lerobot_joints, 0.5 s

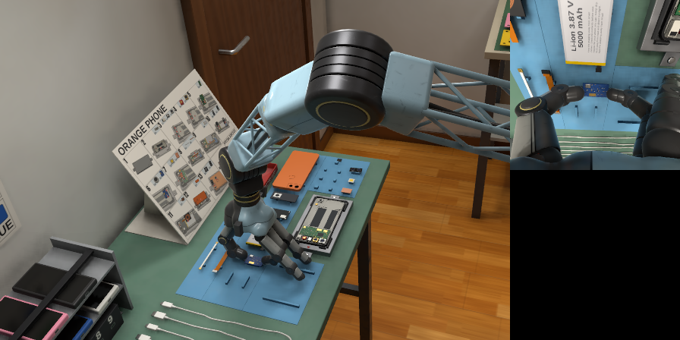R joints -17 65 -34 87 53 46 141, 802 -49 11, 0 7 -100, -100 3 0, 36, tips 0 -30 159, 30 119 162, 0 29 160, -30 125 157. Torso joints 605. Camera 310 883 1034, 36 -73 -59, -93 -36 -12
{"j1.pos": -17.1, "j2.pos": 65.1, "j3.pos": -34.5, "j4.pos": 87.0, "j5.pos": 52.9, "j6.pos": 46.0, "j7.pos": 140.6, "grip.pos": 23, "thumb_x.pos": 0.0, "thumb_y.pos": -29.8, "thumb_z.pos": 158.6, "index_x.pos": 30.3, "index_y.pos": 118.9, "index_z.pos": 162.0, "middle_x.pos": 0.0, "middle_y.pos": 29.2, "middle_z.pos": 160.2, "ring_x.pos": -30.3, "ring_y.pos": 124.5, "ring_z.pos": 157.2, "t1.pos": 605.2}

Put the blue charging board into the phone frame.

{"j1.pos": -17.0, "j2.pos": 63.5, "j3.pos": -35.0, "j4.pos": 88.1, "j5.pos": 52.2, "j6.pos": 46.5, "j7.pos": 140.1, "grip.pos": 22, "thumb_x.pos": 0.0, "thumb_y.pos": -29.5, "thumb_z.pos": 157.4, "index_x.pos": 30.3, "index_y.pos": 120.7, "index_z.pos": 161.1, "middle_x.pos": 0.0, "middle_y.pos": 26.5, "middle_z.pos": 159.0, "ring_x.pos": -30.3, "ring_y.pos": 120.2, "ring_z.pos": 161.4, "t1.pos": 605.3}
